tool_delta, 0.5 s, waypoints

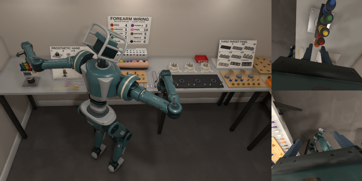R 266 1098 1065, 0 100 0, 15 0 -99, 110. L -820 1137 1382, 0 100 0, -8 0 100, 28. Base. Camera 2120, 4 71 71, 100 -6 0

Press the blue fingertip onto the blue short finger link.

R500500500 L451509467500500500509 B500500500
